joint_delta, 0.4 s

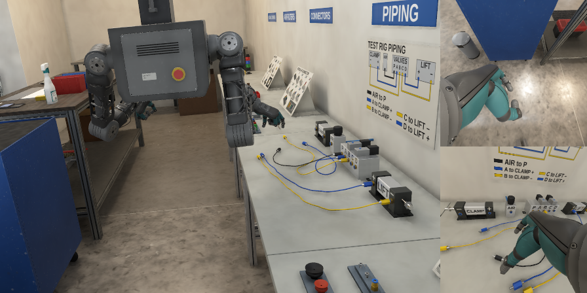R joints -26 2 8 134 -38 -98 109, 310 -427 944, 38 -18 -91, -43 -90 0, 56, tips 15 -4 125, 15 90 124, 6 43 74, -10 40 66. L joints 16 15 -25 115 -1 -115 145, 507 195 990, 53 -27 -80, 28 -84 47, 13, tips 17 -27 106, 17 -67 108, 6 -44 74, -10 -41 66. Torso joints 461. Base. Camera -1489 -251 1447, 95 5 -31, 2 -100 -9

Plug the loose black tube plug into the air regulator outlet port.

R470602442388561544670481t500513493i501483483m500500500r500500500 L500501500500500501500501t500500500i501500500m500500500r500500500 B500500500
